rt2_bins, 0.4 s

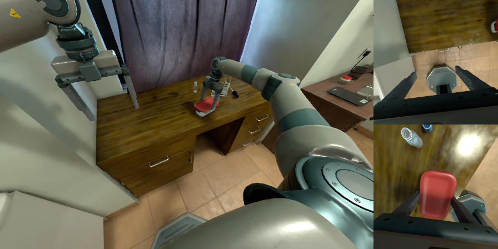R 691 -464 827, -4 21 -98, -98 -21 -1, 97. L 521 39 1084, 0 0 -100, 0 -100 0, 128. Camera 128 -37 1351, 62 -30 -73, -44 -90 0

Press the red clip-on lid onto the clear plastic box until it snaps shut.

0 128 128 125 128 128 128 82 128 128 128 128 128 128 0
